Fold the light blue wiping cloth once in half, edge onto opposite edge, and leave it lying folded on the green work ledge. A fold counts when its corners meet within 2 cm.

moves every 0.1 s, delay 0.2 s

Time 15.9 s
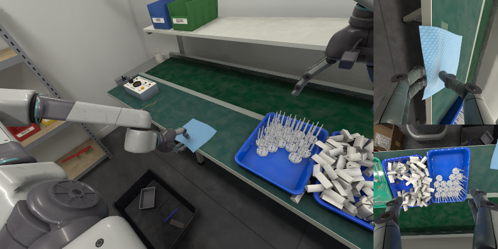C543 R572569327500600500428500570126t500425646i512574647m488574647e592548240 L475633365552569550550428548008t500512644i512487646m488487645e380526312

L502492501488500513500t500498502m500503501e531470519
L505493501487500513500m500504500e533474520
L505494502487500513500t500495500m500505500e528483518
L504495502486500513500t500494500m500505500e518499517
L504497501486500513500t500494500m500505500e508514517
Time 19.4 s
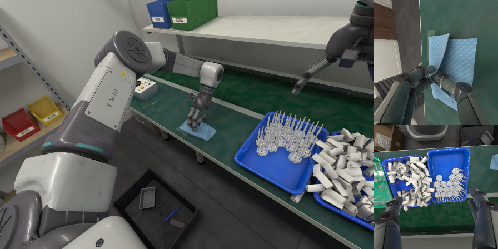C543 R571568327500600500428500570126t500425646i512574647m488574647e592548240 L486630381455579458557561554000t500502645i512491645m488494647e456534346

hold
hold
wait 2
L506496501
L512495503
L515496504
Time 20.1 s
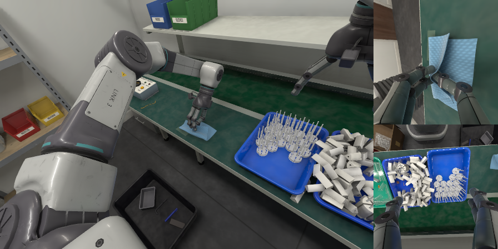C543 R571568327500600500428500570126t500425646i512574647m488574647e592548240 L486630381455579458557561554000t500502645i512491645m488494647e456534346

L514498504
L513499504e514519501
L510500503e511521502
L505501502e507517501
hold
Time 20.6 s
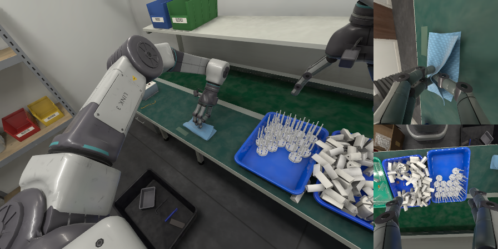C543 R571568327500600500428500570126t500425646i512574647m488574647e592548240 L493629383455579458557561554000t500502645i512491645m488494647e462538346

hold
hold
hold
hold
hold
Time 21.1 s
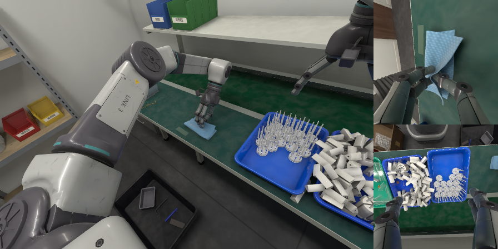C543 R571568327500600500428500569126t500425646i512574647m488574647e592548240 L495630384455579458557561554000t500502645i512491645m488494647e463541346

L497498497500497500500
L495498496500493500500
L493497497500491500500
L494497497500492500500
hold
hold
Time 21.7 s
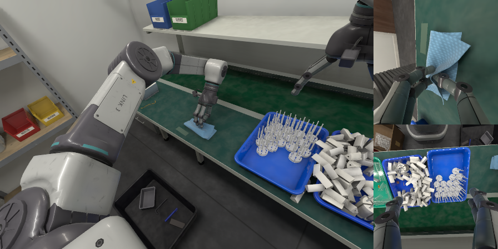C543 R571568327500600500428500570126t500425646i512574647m488574647e592548240 L493630384460579454552561560000t500502645i512491645m488494647e460540346

hold
hold
hold
L498495497
L496492496
L495491496
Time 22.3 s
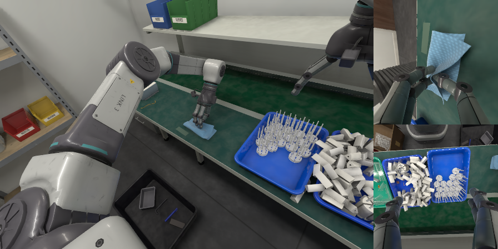C543 R571568327500600500428500570126t500425646i512574647m488574647e592548240 L492630383461579453551561561000t500502645i512491645m488494647e459540347

L496492496
L497494498
hold
hold
L500498498
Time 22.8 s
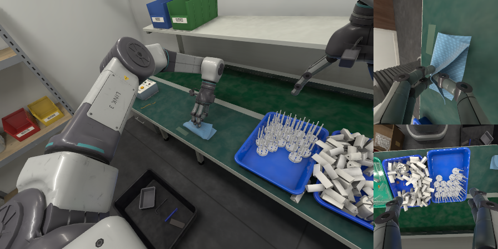C543 R571568327500600500428500569126t500425646i512574647m488574647e592548240 L491627382461579453551561561000t500502645i512491645m488494647e456537347

hold
hold
hold
L500497498
hold
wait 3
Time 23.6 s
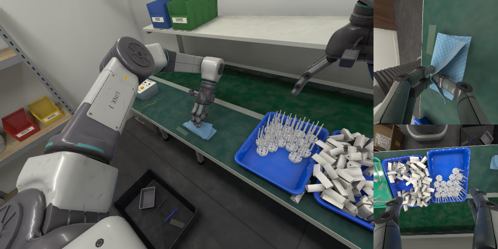C543 R571568327500600500428500570126t500425646i512574647m488574647e592548240 L491627382461579453551561561000t500502645i512491645m488494647e456537346

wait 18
L500501498
L500504499
L500505499
L501504499
L501502498
hold
hold
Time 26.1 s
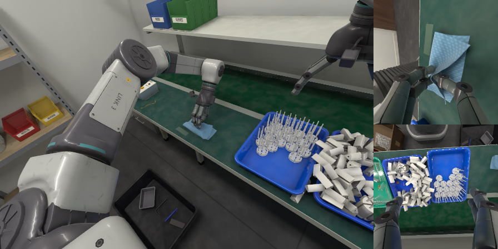C543 R571568327500600500428500570126t500425646i512574647m488574647e592548240 L491629383461579453551561561000t500502645i512491645m488494647e457539347

hold
L499498499
Lt500479486i500514494m500520489
Lt500493494i500506498m500508495
Lt500509499i500496501m500495498
Lt500515501i500493502m500490500
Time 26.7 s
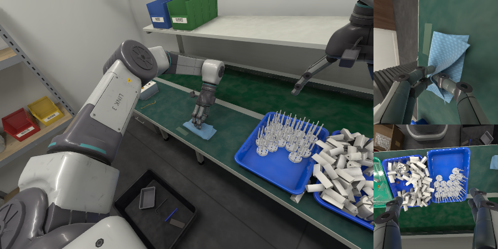C543 R571568327500600500428500569126t500425646i512574647m488574647e592548240 L491630383461579453551561561000t500502645i512491645m488494647e458539347

Lt500516502i500491502m500488500
Li500494501
Lt500504500i500498500m500496500
Lt500499500m500499500
L500497499t500504500i500495500m500495500
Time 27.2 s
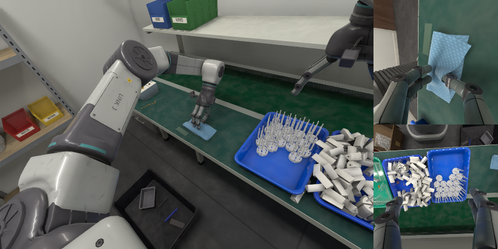C543 R571568327500600500428500570126t500425646i512574647m488574647e592548240 L491630383461579453551561561016t500518646i512484647m488484646e458539347

L501494499t500507500i500492500m500493500
L502492500t500505500i500494500m500495500
L503491501t500508500i500492500m500492500
L505491503t500503500i500496500m500496500
L506491504501499499500t500508500i500492500m500492500
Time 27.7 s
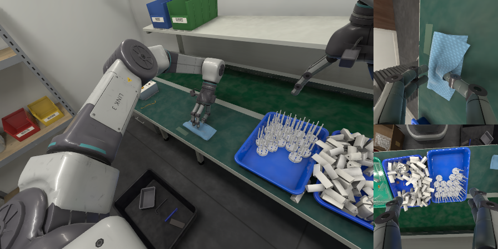C543 R571568327500600500428500570126t500425646i512574647m488574647e592548240 L492628383461579453551561561029t500524646i512477647m488478647e458539347

L507487504504500497500t500503500i500497500m500497500
L505483505508501494500t500508500i500492500m500492500
L503476504512502491500t500503500i500497500m500497500
L499470500513503489500t500508500i500492500m500492500
L493463497514503488500t500503500i500497500m500497500
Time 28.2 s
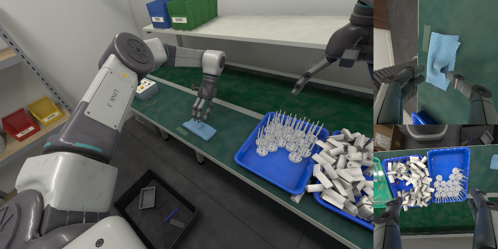C543 R571568327500600500428500569126t500425646i512574647m488574647e591548240 L495622386466585459554553565046t500532646i512469647m488469647e457535346

L487461494515502488500t500508500i500492500m500492500e446472488
L488470493512501490500t500511500i500488500m500489500e455483489
L494485495t500516500i500484500m500484500
Lt500518500i500482500m500482500
Lt500514500i500486500m500486500
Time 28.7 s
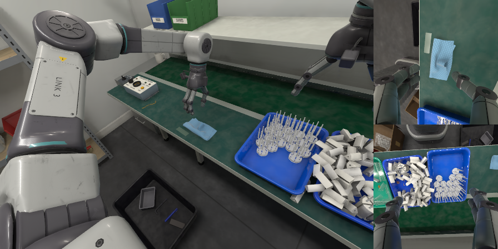C543 R572568327500600500428500570126t500425646i512574647m488574647e592548240 L492607386483597482565525572068t500543646i512458647m488459647e433519341

hold
L499497498
hold
L498497498
hold
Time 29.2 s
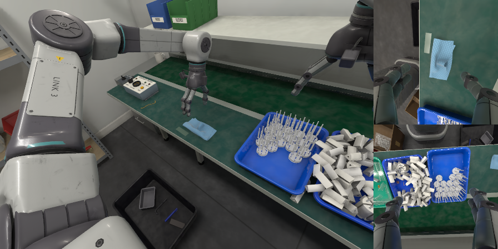C543 R572568327500600500428500570126t500425646i512574647m488574647e592548240 L491607386482597481565526572100t500559646i512442647m488442647e431519340

hold
hold
L500501498500509498500t500498500
L500504497500517497500t500493500i500504500m500504500
L500505496500520496500t500497500i500501500m500501500
L501505497501520496500t500497500i500506500m500506500
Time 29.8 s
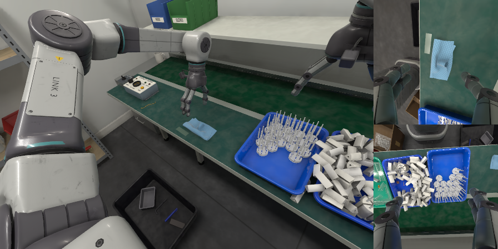C543 R572568327500600500428500570126t500425646i512574647m488574647e592548240 L491607386482597482568525569100t500559646i512442647m488442647e431519340

L501505497501520497500t500499500
L501506498501519497500t500496500i500507500m500507500
L501506497500519496500t500491500i500504500
L501506497500520496500t500491500i500506500m500506500
L501505497500520497500t500492500
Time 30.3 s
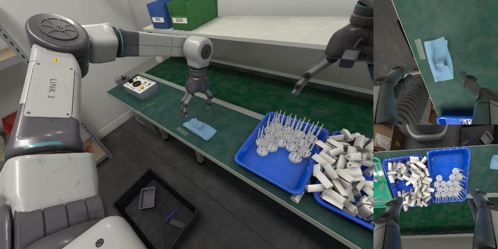C543 R572568327500600500428500570126t500425646i512574647m488574647e592548240 L491611385483598489590520540089t500554646i512448647m488448647e429520340

L500504497500520497500t500494500i500506500m500507500
L501504497500519496500t500495500i500510500m500505500
L501505497501520496500t500495500i500507500m500507500
L501506496501520496500t500494500
L500506497500520496500i500505500m500505500
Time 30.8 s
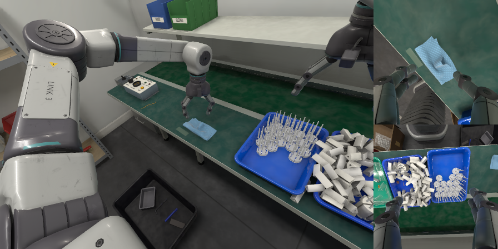C543 R572568327500600500428500570126t500425646i512574647m488574647e592548240 L492615384486599494599514505069t500543646i512456647m488456647e425522341

L501505498500520496500t500496500i500505500m500505500
L501505498500519497500i500502500m500502500e496509502
L501505498501519497500t500491498i500506499m500507499
L501505498501520496500t500498499i500502499m500502499
L500506498500521496500t500501500i500501500m500502500
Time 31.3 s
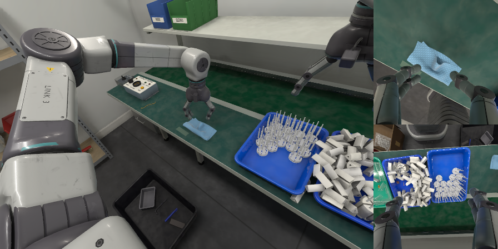C543 R572568327500600500428500570126t500425646i512574647m488574647e592548240 L493619384492600498595507469056t500536646i512464647m488463647e422525341

L501505498500520496500
L501505498500519497500
L500505497500518497500
L500509498500512498500
L499513498
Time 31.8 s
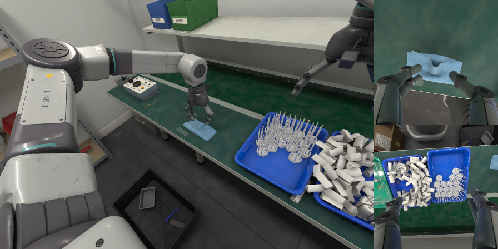C543 R572569327500600500428500570126t500425646i512574647m488574647e592548240 L493623384498600500578502437053t500535646i512465647m488466647e418529341

L500513498
L500511499
L500509499
L499507499
hold
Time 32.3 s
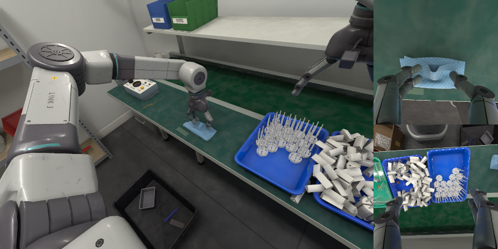C543 R572569327500600500428500570126t500425646i512574647m488574647e592548240 L493630383500600500570500429053t500535646i512465647m488466647e419531341

hold
L500498498
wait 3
L500498499
L501499500
hold
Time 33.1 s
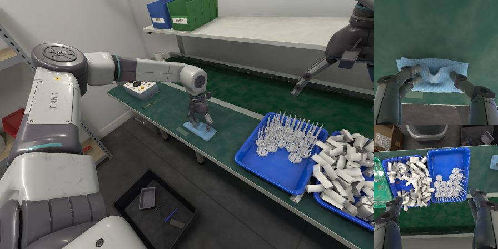C543 R572568327500600500428500570126t500425646i512574647m488574647e592548240 L493632383500600500571500429053t500535646i512465647m488466647e419532342

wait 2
L500498498
hold
L500499498
hold
L499500499t500503500i500497500m500497500
Li500497500
Lt500503500i500496500
Lm500498500
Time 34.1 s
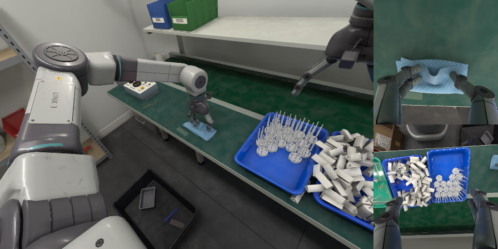C543 R572568327500600500428500570126t500425646i512574647m488574647e592548240 L494633384500600500571500429054t500536646i512465647m488466647e420532342

L499499498t500505500i500493500m500495500
Lt500506500i500492500m500495500
Lt500506500
Li500494500m500497500
Lt500506499i500493500m500494500
Li500493500m500494500
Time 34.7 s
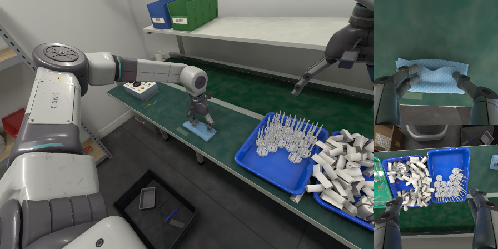C543 R572569327500600500428500570126t500425646i512574647m488574647e592548240 L493633383500600500571500429066t500542646i512459646m488460646e420532342

Lt500507499i500492500m500491500
L499499498t500503500i500493500
Lt500500501m500494500
Lt500498501
Lt500497501i500499501m500499500
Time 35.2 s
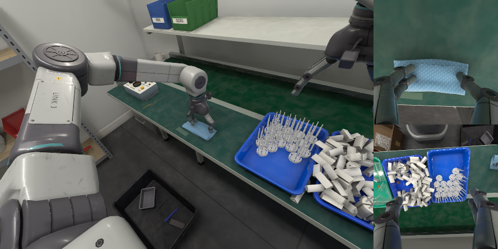C543 R572568327500600500428500570126t500425646i512574647m488574647e592548240 L493633383500600500571500429080t500549645i512451646m488453647e420532342

Lt500494500i500504501m500504500
Lt500489499i500509500m500509500
Lt500484499i500514500m500514500
Lt500484498i500515499m500513499
Lt500488498i500514499m500511499
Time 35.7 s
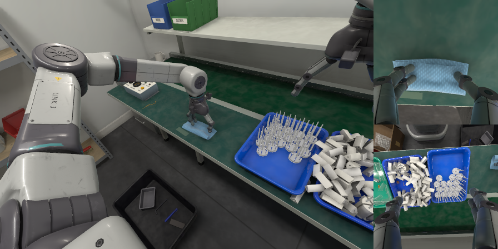C543 R572568327500600500428500570126t500425646i512574647m488574647e592548240 L493633383500600500571500429071t500542645i512453646m488455647e420532342

Lt500493499i500511499m500508499
Lm500506500
Lt500499501i500505500
hold
Li500502501
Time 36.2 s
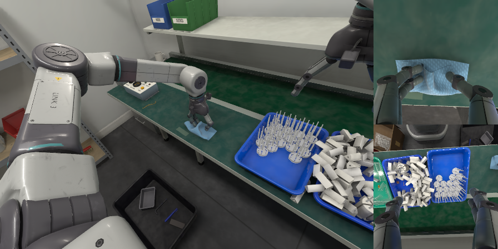C543 R572568327500600500428500570126t500425646i512574647m488574647e592548240 L493633383500600500571500429042t500527644i512468645m488469646e420532342

Lt500501501
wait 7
L500499499501500500500t500502501i500499501m500498501
L501499499501499500500t500503501i500500501m500499501
L502499498t500509501i500494501m500493501
L502500498500499500500t500505500i500499500m500498500
L503500498500498500500t500511500i500493500m500494500
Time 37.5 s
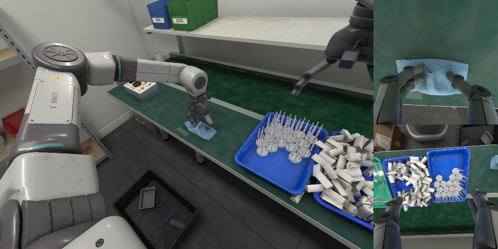C543 R572568327500600500428500570126t500425646i512574647m488574647e592548240 L494633383500600501571501430043t500529645i512469647m488469647e420532342

L503500499t500506500i500497500m500499500
L502499498500499500500t500511500i500491500m500493500
L501498498500499500500t500507500i500494500m500496500
L501495498t500512500i500489500m500490500
L500489498t500507500i500492500m500496500
